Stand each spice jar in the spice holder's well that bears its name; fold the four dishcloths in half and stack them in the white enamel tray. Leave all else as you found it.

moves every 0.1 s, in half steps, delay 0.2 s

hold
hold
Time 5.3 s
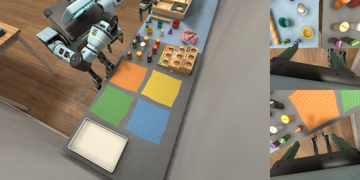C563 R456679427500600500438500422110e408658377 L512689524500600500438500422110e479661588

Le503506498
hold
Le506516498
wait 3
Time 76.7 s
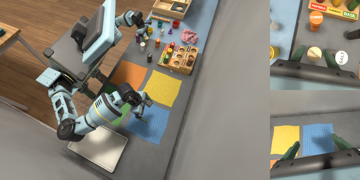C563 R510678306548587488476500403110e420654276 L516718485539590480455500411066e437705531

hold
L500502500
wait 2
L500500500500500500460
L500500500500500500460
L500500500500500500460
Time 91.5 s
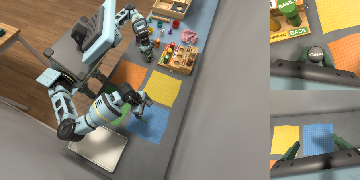C563 R510678306548587488476500403110e420654276 L521721433528588463421500439041e478675526

hold
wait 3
L500484500
L500464500
L500446500
L500434500
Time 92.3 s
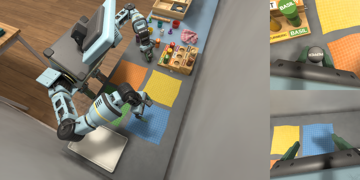C563 R511678306548587488476500403110e420654276 L521718433528588463421500439041e478675526

L500426500
L502424500
L508430500500498500500
L520444501500496500500
L542464504500490500500
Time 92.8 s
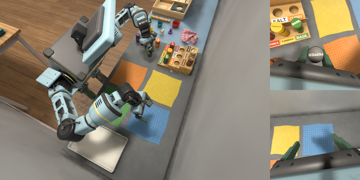C563 R510678306548587488476500403110e420654276 L521700433528588463421500439041e481672525

L564480507500484498500
L576492510500480498500
L580496510500480500500
L580498510500480500500e527486479
L580498508500480498500e527490477
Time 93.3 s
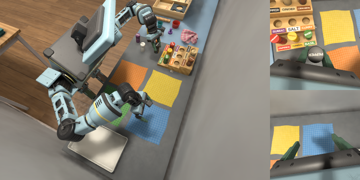C563 R510678306548587488476500403110e420654276 L536693435533588467429500430041e486666521

L580500510500478500500
L582496510500478500500
L580496510500480498500
L576498510500480498500
L576498510500480498500
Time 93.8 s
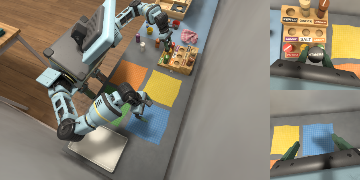C563 R510678306548587488476500403110e420653276 L558692438538589473444499417041e493662515

L580496510500480500500
L580496510500480500500
L578496510500478498500
L578498510500478498500e530492455
L580498508500480498500
